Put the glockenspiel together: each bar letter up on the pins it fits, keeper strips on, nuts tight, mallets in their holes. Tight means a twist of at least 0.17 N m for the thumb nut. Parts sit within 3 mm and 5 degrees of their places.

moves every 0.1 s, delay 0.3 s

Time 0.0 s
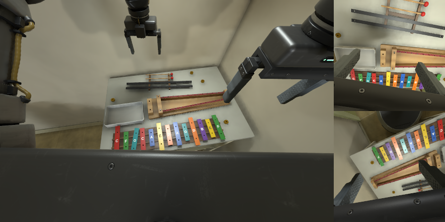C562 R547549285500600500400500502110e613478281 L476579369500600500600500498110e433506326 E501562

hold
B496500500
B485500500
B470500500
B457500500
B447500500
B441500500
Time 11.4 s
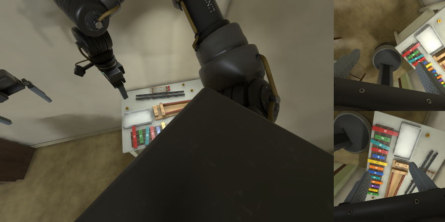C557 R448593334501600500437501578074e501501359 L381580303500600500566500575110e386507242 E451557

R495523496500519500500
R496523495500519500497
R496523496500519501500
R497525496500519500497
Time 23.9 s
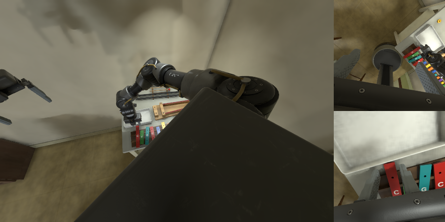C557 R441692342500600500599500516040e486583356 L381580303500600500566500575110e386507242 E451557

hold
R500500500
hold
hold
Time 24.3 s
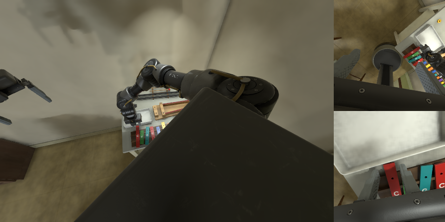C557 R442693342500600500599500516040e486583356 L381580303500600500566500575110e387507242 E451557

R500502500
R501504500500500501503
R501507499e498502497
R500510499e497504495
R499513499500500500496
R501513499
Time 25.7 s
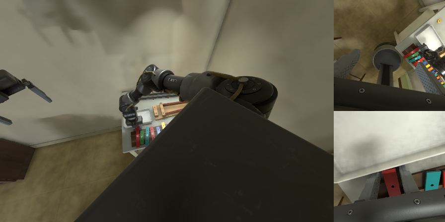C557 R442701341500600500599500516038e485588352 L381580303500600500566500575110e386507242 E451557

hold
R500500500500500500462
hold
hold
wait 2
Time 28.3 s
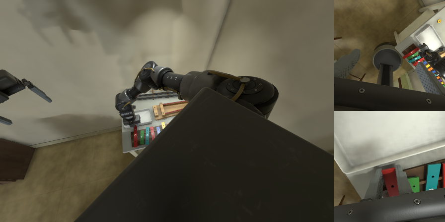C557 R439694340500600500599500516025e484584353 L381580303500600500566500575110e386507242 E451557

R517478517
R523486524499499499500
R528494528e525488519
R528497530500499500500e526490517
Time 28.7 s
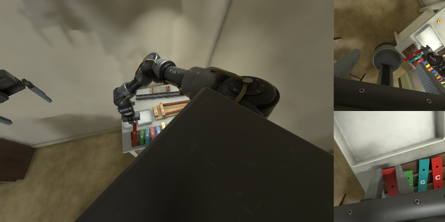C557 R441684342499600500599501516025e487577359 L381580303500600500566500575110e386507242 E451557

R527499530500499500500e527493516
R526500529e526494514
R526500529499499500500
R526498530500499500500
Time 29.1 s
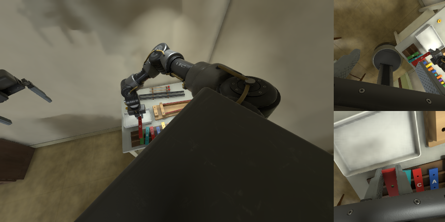C557 R451680353500600500598500517025e497572366 L381580303500600500566500575110e386507242 E451557

R528498530500499500500
R528498528500499500500
R528498529500499500500
R528497530500499500500
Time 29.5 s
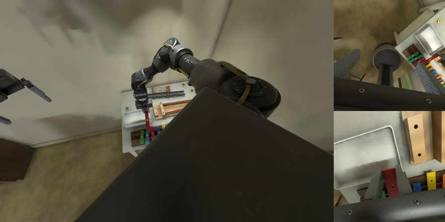C557 R462679365500600500598500519025e508569372 L381580303500600500566500575110e387507242 E451557

R528498531500499500500
R528500531500499500500e520494505
R528500531499499500500
R527500531499499500500
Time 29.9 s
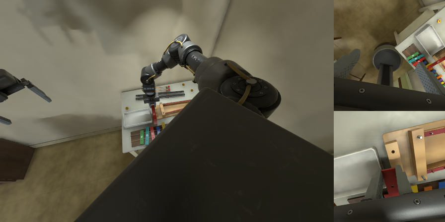C557 R473679377500600500598500521025e518567375 L381580303500600500566500575110e386507242 E451557

R525501528500499500500
R524504525
R518511518500499500500
R511517509
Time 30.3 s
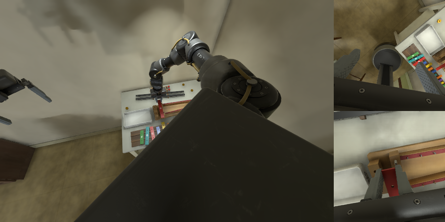C557 R484679390500600499597501522025e526566377 L381580303500600500566500575110e386507242 E451557

R504518503
R501515501
R500510499
R500506499
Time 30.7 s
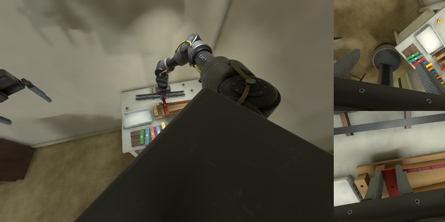C557 R492684398500600500597501523025e529569377 L381580303500600500566500575110e386507242 E451557

hold
hold
hold
hold
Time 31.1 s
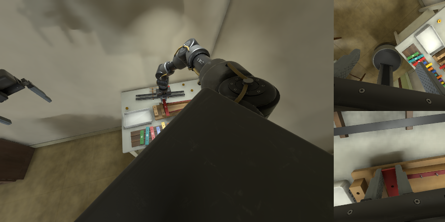C557 R493689398500600500597500523025e528572376 L381580303500600500566500575110e387507242 E451557

hold
hold
R500499499
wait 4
R499500499
R499501500
R500502500
R501503500
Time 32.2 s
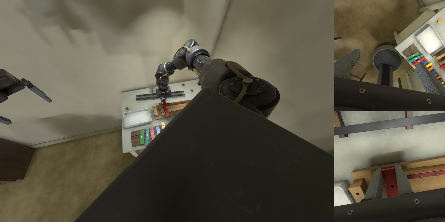C557 R492689398500600500597500523025e528573376 L381580303500600500566500575110e386507242 E451557

R500504499
R500505499
R500504499
R500503499
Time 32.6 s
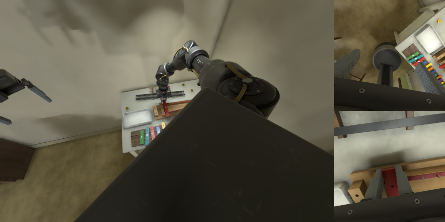C557 R492690398500600500597500523025e527574375 L381580303500600500566500575110e386507242 E451557

R499502499
hold
R500500499
R500500499
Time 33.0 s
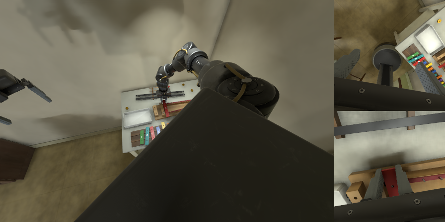C557 R492692398500600500597500523025e527575375 L381580303500600500566500575110e386507242 E451557

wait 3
R500500499500500500514
R500500499500500500512
hold
R500499500
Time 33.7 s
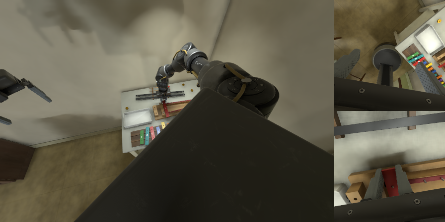C557 R492693398500600500597500524025e526576374 L381580303500600500566500575110e386507242 E451557

hold
hold
hold
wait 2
R500497500
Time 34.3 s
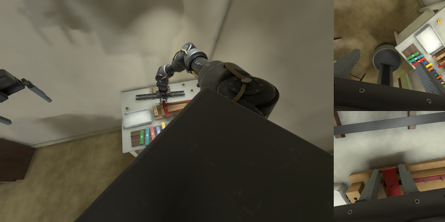C557 R492693398500600500597500523037e526576375 L381580303500600500566500575110e386507242 E451557

R500493500
R500485500
R501480498
R508477491
R516479482
R525486474
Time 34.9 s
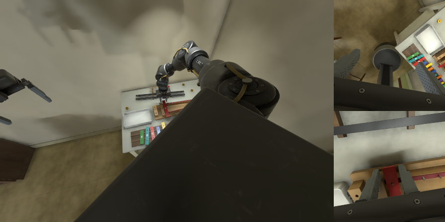C557 R492690398499600500597501523037e527573375 L381580303500600500566500575110e386507242 E451557

R531495468
R533500464
R532501462
R532501461
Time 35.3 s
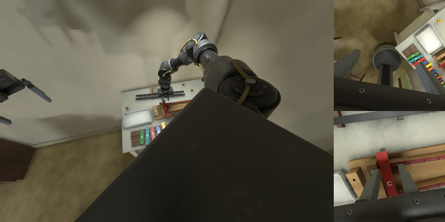C557 R498682392500600500597500524037e538566378 L381580303500600500566500575110e387507242 E451557

R532500462
R532501462
R532502462e531505492
R534503462e531506490
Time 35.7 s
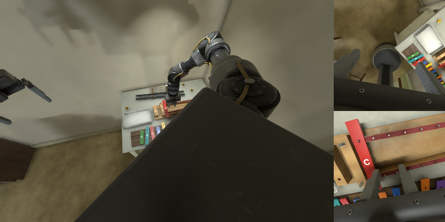C557 R511682377499600500597501523037e552565377 L381580303500600500566500575110e386507242 E451557

R534502463e529504490
R534502464500500499500e526502490
R533503465e524502490
R527510471e517506491
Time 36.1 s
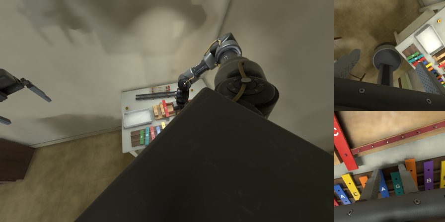C557 R525682361500600500597500523037e566566374 L381580303500600500566500575110e387507242 E451557

R520519479e511513493
R512524487
R504523495
R500517499
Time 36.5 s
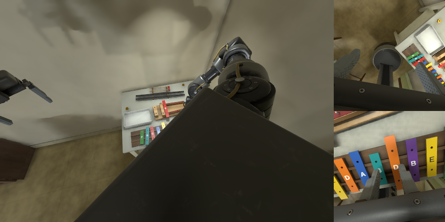C557 R537685348501600500597499523037e575569370 L381581303500600500566500575110e386507242 E451557

R499510500
R499504500
hold
hold
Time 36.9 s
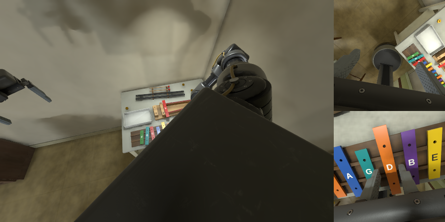C557 R541693344501600500597499524037e574575368 L381580303500600500566500575110e386507242 E451557

hold
R501502499
R501504499500499501500
R502507500
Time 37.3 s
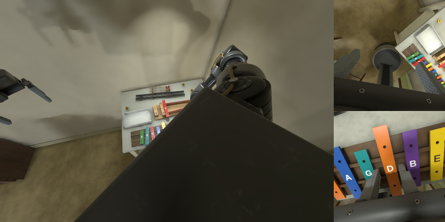C557 R540695344501600500597499524037e573575369 L381580303500600500566500575110e386507242 E451557

R502509500
R501509500
R500507499
hold
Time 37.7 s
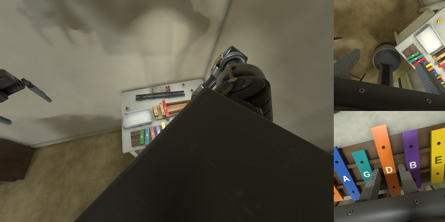C557 R541697344500600500597500524037e573576368 L381580303500600500566500575110e386507242 E451557

R500501500
hold
hold
hold
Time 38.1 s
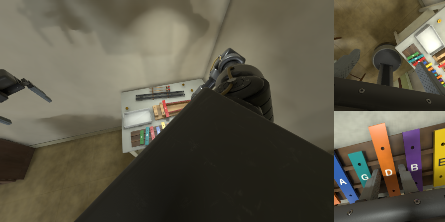C557 R541699344500600500597500524037e572578368 L381580303500600500566500575110e386507242 E451557

R500500500500500500464
hold
hold
hold
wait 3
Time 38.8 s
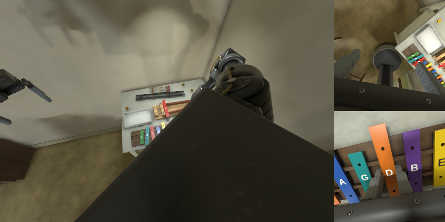C557 R541699344500600500597500524025e572578368 L381580303500600500566500575110e386507242 E451557

hold
R500499500
R500497500
R500495500
R500494500
R500494499
R500495499
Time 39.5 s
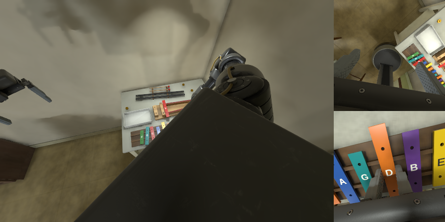C557 R541699344500600500597500524025e572578368 L381580303500600500566500575110e386507242 E451557

hold
hold
hold
hold
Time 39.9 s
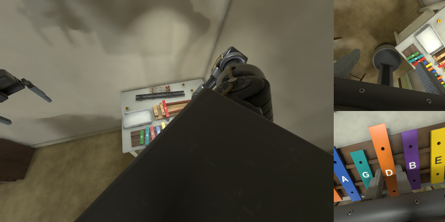C557 R541697344500600500597500524025e573577368 L381580303500600500566500575110e386507242 E451557

R500497499
R500493499
R500487500
R500482500
R499476501
R498472503
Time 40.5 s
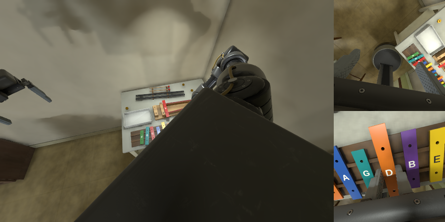C557 R541695344500600500597500524025e574576368 L381580303500600500566500575110e386507242 E451557

R490473512499500502500
R480477520499500503500
R472486528499500503500
R468495531499500504500
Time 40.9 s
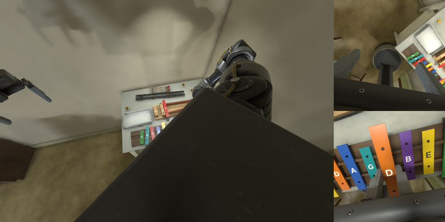C557 R541685345499600500597501524025e578570368 L381580303500600500566500575110e386507242 E451557

R466500533499500504500e481500509
R466500533499500504500e479500509
R466499532499500504500e479501508
R468499532500500505500e481502506
